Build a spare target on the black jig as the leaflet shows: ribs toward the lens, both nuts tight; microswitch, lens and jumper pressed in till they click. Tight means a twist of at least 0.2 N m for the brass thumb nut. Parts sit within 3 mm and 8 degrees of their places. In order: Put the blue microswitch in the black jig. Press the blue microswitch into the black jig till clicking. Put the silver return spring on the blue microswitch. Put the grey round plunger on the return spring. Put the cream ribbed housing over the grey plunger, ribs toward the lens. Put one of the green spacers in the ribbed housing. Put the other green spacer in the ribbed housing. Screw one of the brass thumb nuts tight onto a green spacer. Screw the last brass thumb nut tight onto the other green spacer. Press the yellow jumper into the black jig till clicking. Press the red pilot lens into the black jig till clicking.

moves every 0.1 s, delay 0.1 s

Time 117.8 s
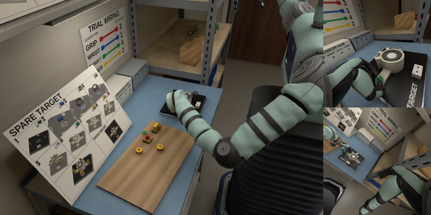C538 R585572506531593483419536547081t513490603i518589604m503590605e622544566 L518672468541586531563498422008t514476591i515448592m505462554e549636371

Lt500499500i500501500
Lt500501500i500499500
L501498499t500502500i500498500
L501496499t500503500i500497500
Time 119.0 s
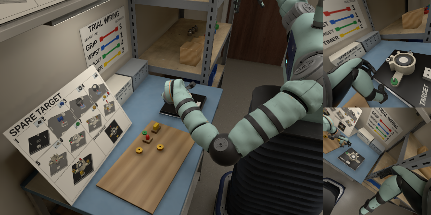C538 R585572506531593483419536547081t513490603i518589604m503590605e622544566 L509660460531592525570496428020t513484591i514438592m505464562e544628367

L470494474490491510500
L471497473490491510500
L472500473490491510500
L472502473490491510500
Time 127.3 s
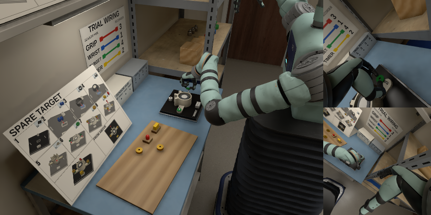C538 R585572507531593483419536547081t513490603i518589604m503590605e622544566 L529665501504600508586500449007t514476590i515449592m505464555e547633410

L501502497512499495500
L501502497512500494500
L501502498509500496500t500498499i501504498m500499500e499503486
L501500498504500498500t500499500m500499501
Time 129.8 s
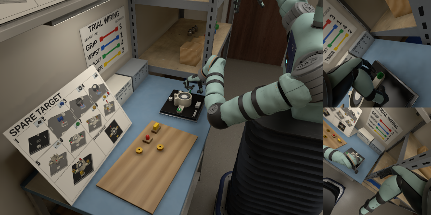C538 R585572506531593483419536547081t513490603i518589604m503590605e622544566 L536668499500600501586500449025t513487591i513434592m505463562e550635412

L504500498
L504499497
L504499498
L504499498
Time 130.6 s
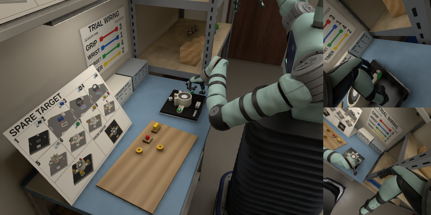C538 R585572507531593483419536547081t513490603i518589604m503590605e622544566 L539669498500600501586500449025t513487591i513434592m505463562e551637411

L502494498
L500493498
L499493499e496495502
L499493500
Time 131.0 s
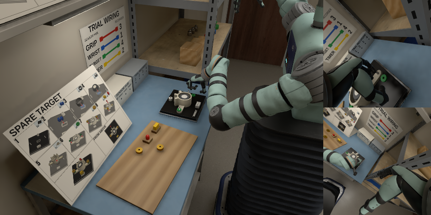C538 R585572506531593483419536547081t513490603i518589604m503590605e622544566 L539667498500600501586500449025t513487591i513434592m505463562e551636411

L500495499
L500497499
hold
hold
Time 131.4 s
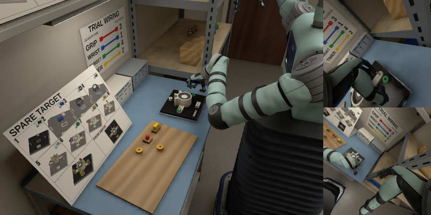C538 R585572506531593483419536547081t513490603i518589604m503590605e622544566 L538665498500600501586500449025t513487591i513434592m505463562e550635412

L501498499500501500500t500499500i500501500
L500499499499507500500t500497500
L499499500499514500500t500497499i501503499m500500499
L499499500500517501500t500499500i500502500m500500501
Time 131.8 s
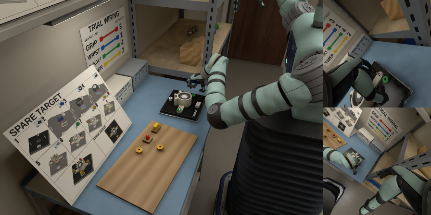C538 R585572507531593483419536547081t513490603i518589604m503590605e622544566 L538666498500600500580500440023t513485591i513436591m505463562e548634410

L499499500500517501500t500501500i500501500m500500501
L500500501500517501500t500498500i500503500m500500499
L499500501500517500500i500502500m499500500
L499499500500517500500t500499500i500502500m500500499
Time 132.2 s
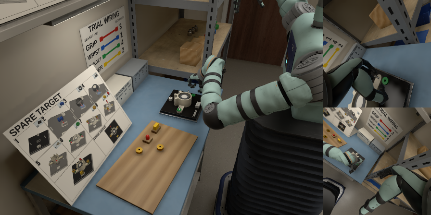C538 R585572506531593483419536547081t513490603i518589604m503590605e622544566 L538666499499600500564501424021t513484591i514438591m505463562e545631407

L499500500500517501500m500500501
L498500500500517501500t500499500i500501500
L499499500500517500500t500496499i500504499m500500498
L499500500500516500500t500499500i500499500m499500500
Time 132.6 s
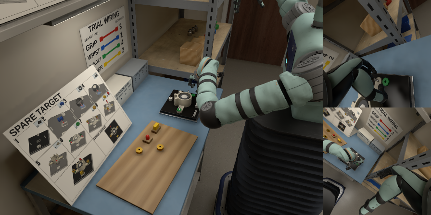C538 R585572506531593483419536547081t513490603i518589604m503590605e622544566 L537667499497600499539501408018t513483590i514440591m505463562e540627404

L499501500500516501500i500499500m500500501
L499501500500517501500m500500501
L500501500499517500500
L500503500499514500500
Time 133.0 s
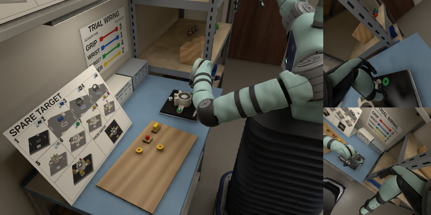C538 R585572506531593483419536547081t513490603i518589604m503590605e622544566 L536668499496600499515500401018t513482590i514439591m505463562e538623403

L500505500500511500500
L501508499500507500500
L501511498
L501511499
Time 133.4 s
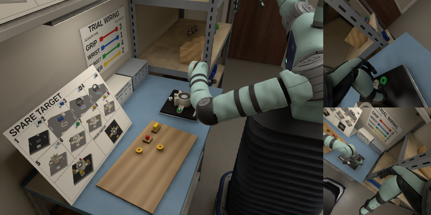C538 R585572506531593483419536547081t513490603i518589604m503590605e622544566 L536672499496600499504499400019t513482591i514439591m505463562e539624403

L501509499
L501505499
L501501499
hold
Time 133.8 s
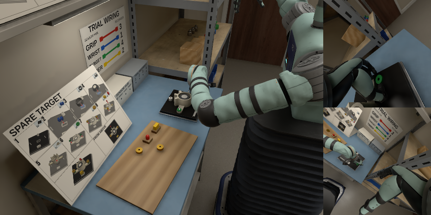C538 R585572506531593483419536547081t513490603i518589604m503590605e622544566 L536675499496600499504499400019t513482591i514439591m505463562e540625404

hold
Lt501498500i500502500
L501499498
L501500498
L501500498t500498500i500501500
Lt500496499i500503499m500500497
L501501499
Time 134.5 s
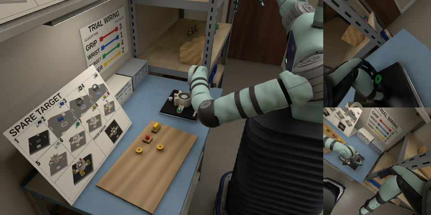C538 R585572506531593483419536547081t513490603i518589604m503590605e622544566 L536675499496600499504500400016t514480591i514441591m505463562e540626403

L500500499t500501500i500499501m500500501
Lm500500502
Lt500504501
Li499497502
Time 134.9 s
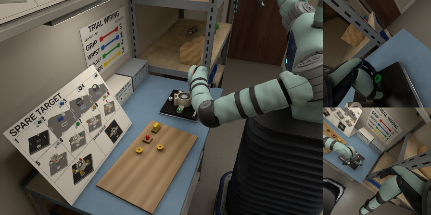C538 R585572506531593483419536547081t513490603i518589604m503590605e622544566 L536675499496600499504500400014t514479590i514442590m505463562e540626403

Li499497502
Lt500498501i499501502
Lt500496500i500504501
hold
Lt501496499i501505500
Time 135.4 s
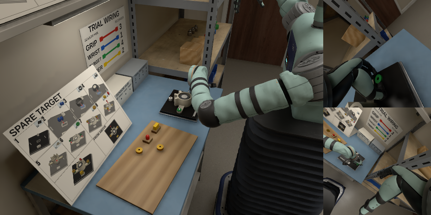C538 R585572506531593483419536547081t513490603i518589604m503590605e622544566 L536675499496600500504500400012t514478591i514444591m505463562e540626403

Lt501497500i501505501
L501500498
Lt500501500i499500500
L501498499t500498499i500502499m500500498
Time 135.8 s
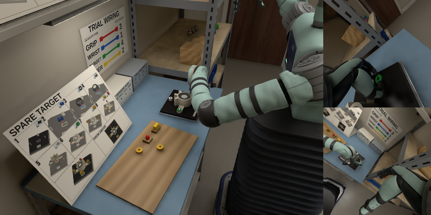C538 R585572506531593483419536547081t513490603i518589604m503590605e622544566 L536675499496600500504500400009t515477591i515447592m505463562e540626403

L501496499m500500497
L501493499t500496499i501504499
L501491499t500496499m500500497
L501489499500499500500i500504499m500500497
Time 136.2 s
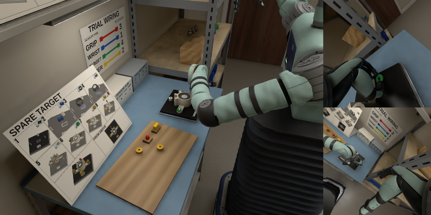C538 R585572506531593483419536547081t513490603i518589604m503590605e622544566 L537673499496600499504499400008t515476590i515448591m505463559e539625403

L501489499501494500500
L500489499501488499500t500496498m500500497
L500490499501484499500
L500490499501482499500
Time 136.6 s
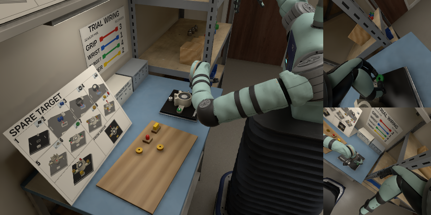C538 R585572506531593483419536547081t513490603i518589604m503590605e622544566 L536669499497600500517500401007t515476591i515448592m505463556e539624403

L498492499500482499500
L495493500500482499500
L494495500501482499500
L493497501501482499500
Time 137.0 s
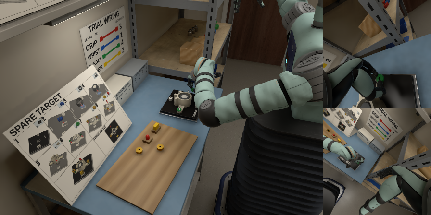C538 R585572506531593483419536547081t513490603i518589604m503590605e622544566 L534667500499600500546500411007t515476590i515448592m505463555e541627405

L492499501500482499500
L492500500500483499500
L492500500501486500500
L492499501500490500500
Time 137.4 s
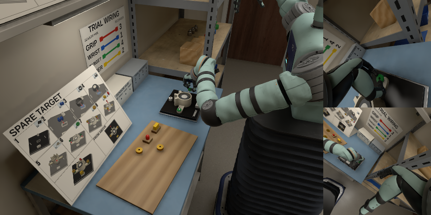C538 R585572507531593483419536547081t513490603i518589604m503590605e622544566 L531667501501600501567500426007t515476590i515448592m505463555e543629408

hold
L499498499
L500499499
hold
hold
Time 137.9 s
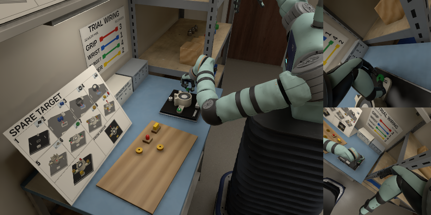C538 R585572506531593483419536547081t513490603i518589604m503590605e622544566 L529667501501600500570499428007t515475590i515448592m505463555e543629409

L502499498
L503499498499500500500
L502500498
L501500499499499500500
L501500499500496500500
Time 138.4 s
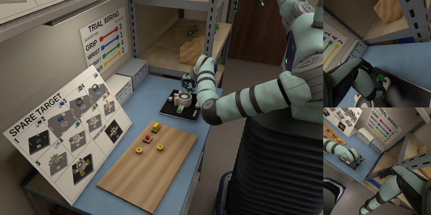C538 R585572506531593483419536547081t513490603i518589604m503590605e622544566 L530668501501600499570498428007t515475590i515448592m505463555e544629410

L501500499500494501500
L501500499500500501500
L500500499500506500500
L500500498500502500500
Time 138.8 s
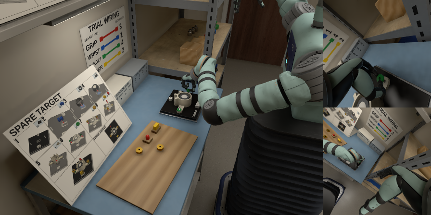C538 R585572507531593483419536547081t513490603i518589604m503590605e622544566 L530668501501600499571499430007t515475590i515448592m505463555e544629410

L500501498500496500500
L501503499501498500500t500497499i501505498m500499499
L501504499501503500500
L500504499500504500500
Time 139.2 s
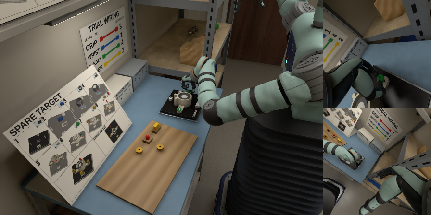C538 R585572507531593483419536547081t513490603i518589604m503590605e622544566 L530670501501600499572499430007t515475590i515448592m505463555e545630409

L500504499
L501503499
L501501498
L501500499
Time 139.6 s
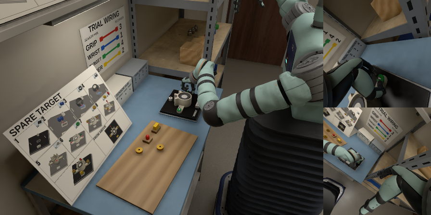C538 R585572506531593483419536547081t513490603i518589604m503590605e622544566 L529672501501600499570499428008t515476591i515449592m505462554e545630409

L501500499
L500500499
L500500498
L501501499
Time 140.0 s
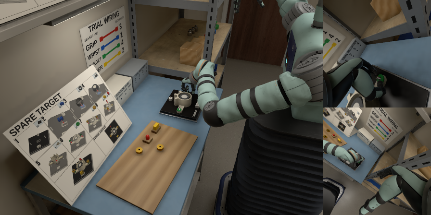C538 R585572506531593483419535547081t513490603i518589604m503590605e622544566 L530672501501600499570499428008t515476591i515449592m505462554e545631409

L501502499
L500498499
hold
hold
hold
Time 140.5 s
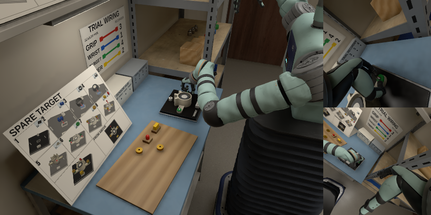C538 R585572507531593483419536547081t513490603i518589604m503590605e622544566 L529672501501600499570499428008t514476591i515449592m505462554e545631409

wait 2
L501499499t500498499i501503498
Lt500499500i500501500
Lt500501500i500499500
Lt500502500i500498500
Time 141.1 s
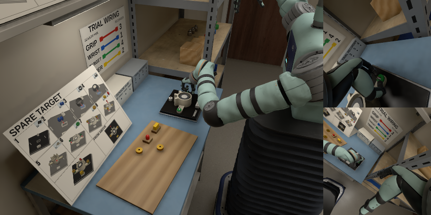C538 R585572506531593483419536547081t513490603i518589604m503590605e622544566 L530672501501600499570499428008t514476591i515449592m505462554e545631409

L501496499t500503500i500497500
L500493499t499504500i499496500
L500488498t499508500i499491500m500501504
L500483497t499510500i498488499m500500505
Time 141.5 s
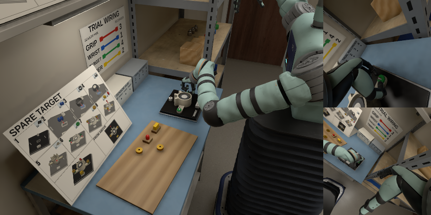C538 R585572507531593483419536547081t513490603i518589604m503590605e622544566 L529671501501600499570499428013t514479591i515445592m505462554e544630409

L497476490500499500500t500507500m500500505
L493471480i499495500m500500505
L488477467500499500500
L483485457500499500500
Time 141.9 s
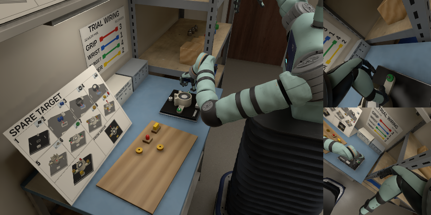C538 R585572507531593483419536547081t513490603i518589604m503590605e622544566 L527661495501600499570499429026t514487591i513434591m505463561e541628402

L481492451500498500500t499500500
L481496449
L482498449e498493452
L482499450500498500500e500491453
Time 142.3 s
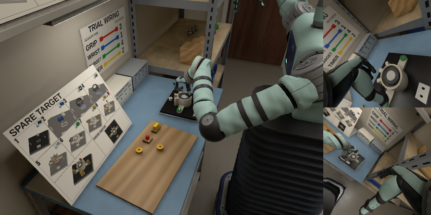C538 R585572506531593483419536547081t513490603i518589604m503590605e622544566 L520658477501600500572500430026t513487591i513435592m505463562e540628387

L483499450e504492454
L483499450
L483498450500498499500
L482498450
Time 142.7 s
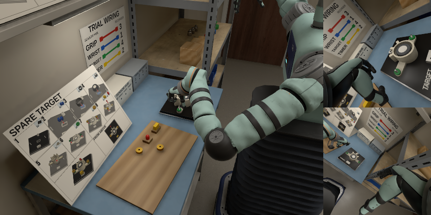C538 R585572506531593483419536547081t513490603i518589604m503590605e622544566 L512658452501600501573500432026t513487591i513435592m505463562e543622361

L483499451499498500500
L483500452
L482500454500499500500
L482500456
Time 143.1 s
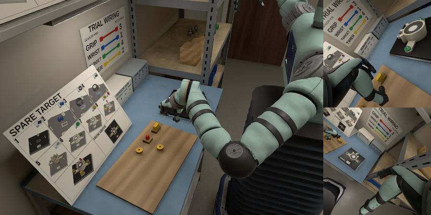C538 R585572506531593483419536547081t513490603i518589604m503590605e622544566 L504658431501600500575500434026t513487591i513435592m505463562e549615344

L485502461500499500500
L489505468500498500500
L493509479
L496512490
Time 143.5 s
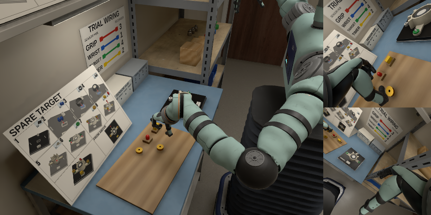C538 R585572506531593483419536547081t513490603i518589604m503590605e622544566 L498660415501600501576500435026t513487591i513435592m505463562e555611337

L499508497
hold
hold
hold
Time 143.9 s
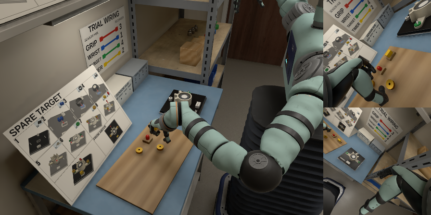C538 R585572506531593483419536547081t513490603i518589604m503590605e622544566 L497663413501600501576500435026t513487591i513435592m505463562e555612337

hold
hold
L501499501
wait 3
Li500499501m500500501
Lt501503506i501494508m500500510
Lt502511512i502485513m499490528
Lt502519512i505480511m499465540
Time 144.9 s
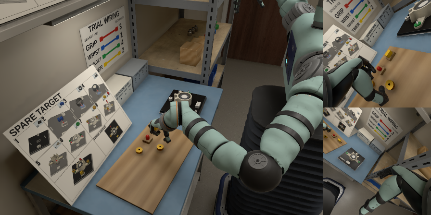C538 R585572506531593483419536547081t513490603i518589604m503590605e622544566 L497663413501600501576500435029t513489594i513431596m505464567e555613337

Lt500520507i506484505m500453534
Lm501457517
Lt498506500i503497500m501474503
Lt499502500m501488499
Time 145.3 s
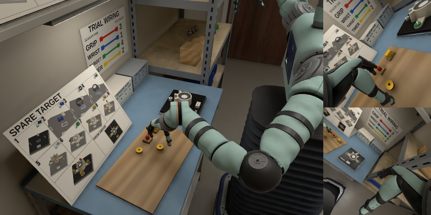C538 R585572506531593483419536547081t513490603i518589604m503590605e622544566 L497663414501600501576500435081t514509603i519411604m505418606e555613337

Lt499501500
L502500500t500491501i500504501m500505500
L502504500t500489501i500509501m500512500
L502507500t500487501i500511500
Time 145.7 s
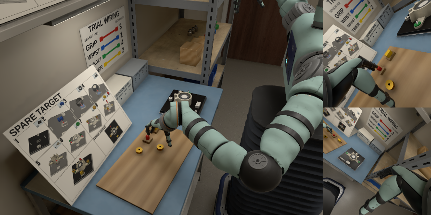C538 R585572506531593483419536547081t513490603i518589604m503590605e622544566 L497664414501600501576500435081t513508604i520415606m505413605e555613337

L501509500m500511500
L501509500t500494499m500512500
L502508500t500497498i500505499m500512500
L502508500t500493499i500510500m500505500
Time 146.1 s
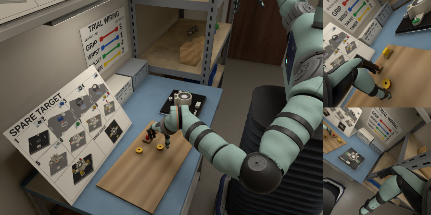C538 R585572506531593483419536547081t513490603i518589604m503590605e622544566 L497668414501600501576500435056t513496605i520425605m505428606e556616338

L502508500t500499500i500502500m500502500
L502508499t500495500i500501500m500503499
L501508499t500499500i500501500m500502500
L501506500t500495500i500505500m500502500
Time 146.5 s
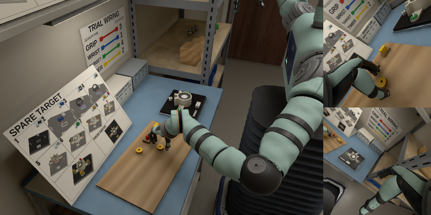C538 R585572506531593483419536547081t513490603i518589604m503590605e622544566 L498673413501600501576499435047t513491604i520430606m505434605e557618338

L501502500t500495500
Lt500498500i500501500m500501500
Lt500494499i500502499m500504499
Lt499500500i500501500m500501500
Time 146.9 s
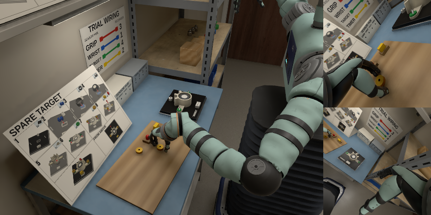C538 R585572506531593483419536547081t513490603i518589604m503590605e622544566 L498674413501600501576500435040t513487604i520434606m505435605e557618338

Lm500501500
L500499500t500496500i500506500m500505500
Lt500489500i500511500m500511500
L500499500t500488500i500512500m500511500
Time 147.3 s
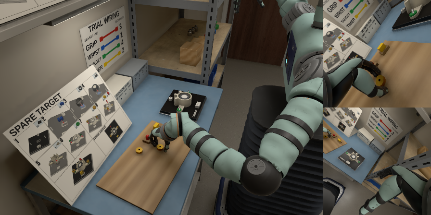C538 R585572506531593483419536547081t513490603i518589604m503590605e622544566 L498674413501600501576500435030t513483604i520440605m505441605e557619338

Lt500490500i500505500m500505500
Lt500501500i500503500m500501500
L501497500t501496499i500502499m500503499
L501494500t501491497i499505498m500506497
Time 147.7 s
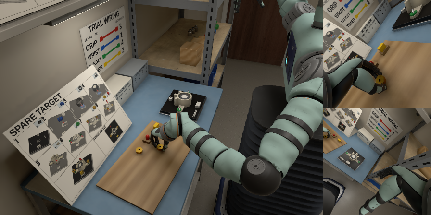C538 R585572506531593483419535547081t513490603i518589604m503590605e622544566 L497674413501600501576500435022t513479605i520445606m505444606e557619338

L502486503t501486496i499506498m500507497
L506474512500499500500
L510468522500497500500t500486497m500507498
L513471533500496500500t500488497
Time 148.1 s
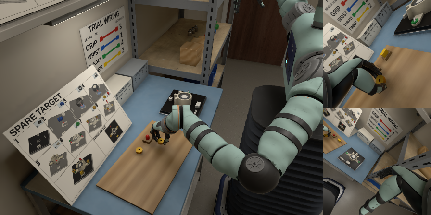C538 R585572506531593483419536547081t513490603i518589604m503590605e622544566 L499665418501600501578500437019t513478604i520446605m505445605e554616339

L515477541500496500500t500487497i499506499
L517484545500496500500
L519490547500496500500
L519493548500495500500m499508497
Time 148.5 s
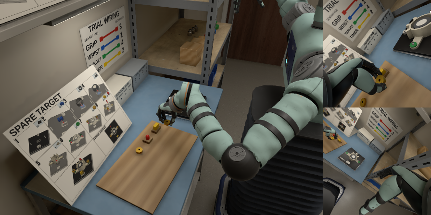C538 R584572506531593483419536547081t513490603i518589604m503590605e622544566 L506658438501600501581500442019t513478604i520446605m505445606e546620353

L519495548500495500500
L518497546500496501500
L517500542500497501500
L514505535501498500500
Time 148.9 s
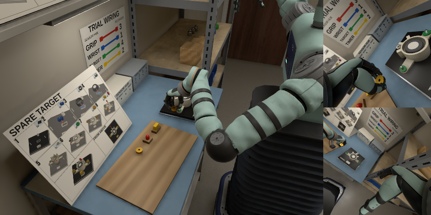C538 R585572506531593483419536547081t513490603i518589604m503590605e622544566 L512658456500600500585500447019t513478604i519447605m505446605e542625367

L511508526501499500500
L507509518
L504507512t500489497i500504499
L503503505t499491498i500503499m501506498
